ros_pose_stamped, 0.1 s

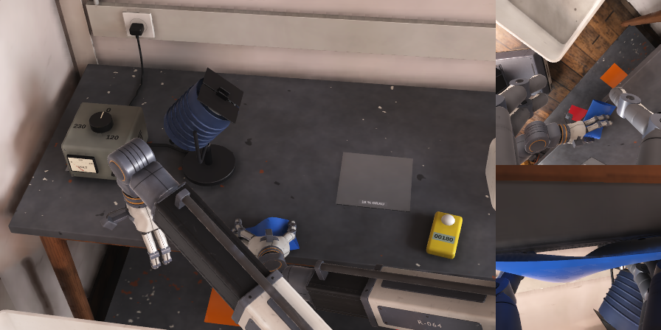R 684 -47 17, 79 -45 -41, 52 85 7, 114, tips 0 -64 148, 12 71 147, -12 63 148. L 633 258 243, 0 0 -100, 99 -16 0, 70, tips 0 45 145, 12 -43 147, -12 -43 147. Camera -282 581 1453, 59 -36 -73, -57 -82 -6
right_pose: {position: {x: 0.6841, y: -0.0467, z: 0.0170}, orientation: {x: 0.244, y: 0.803, z: -0.120, w: 0.530}}
right_gripper: {position: 0.1143}
right_thumb: {thumb_x: 0.0000, thumb_y: -0.0645, thumb_z: 0.1477}
right_index: {index_x: 0.0115, index_y: 0.0708, index_z: 0.1469}
right_middle: {middle_x: -0.0115, middle_y: 0.0630, middle_z: 0.1484}
left_pose: {position: {x: 0.6327, y: 0.2584, z: 0.2425}, orientation: {x: 0.761, y: 0.649, z: 0.001, w: 0.001}}
left_gripper: {position: 0.0704}
left_thumb: {thumb_x: 0.0000, thumb_y: 0.0446, thumb_z: 0.1455}
left_index: {index_x: 0.0115, index_y: -0.0429, index_z: 0.1466}
left_middle: {middle_x: -0.0115, middle_y: -0.0429, middle_z: 0.1465}

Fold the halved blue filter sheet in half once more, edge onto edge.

right_pose: {position: {x: 0.6841, y: -0.0474, z: 0.0144}, orientation: {x: 0.243, y: 0.805, z: -0.122, w: 0.528}}
right_gripper: {position: 0.1155}
right_thumb: {thumb_x: 0.0000, thumb_y: -0.0658, thumb_z: 0.1466}
right_index: {index_x: 0.0115, index_y: 0.0675, index_z: 0.1479}
right_middle: {middle_x: -0.0115, middle_y: 0.0644, middle_z: 0.1473}
left_pose: {position: {x: 0.6329, y: 0.2584, z: 0.2424}, orientation: {x: 0.761, y: 0.649, z: 0.001, w: 0.000}}
left_thumb: {thumb_x: 0.0000, thumb_y: 0.0448, thumb_z: 0.1455}
left_index: {index_x: 0.0115, index_y: -0.0433, index_z: 0.1469}
left_middle: {middle_x: -0.0115, middle_y: -0.0433, middle_z: 0.1469}
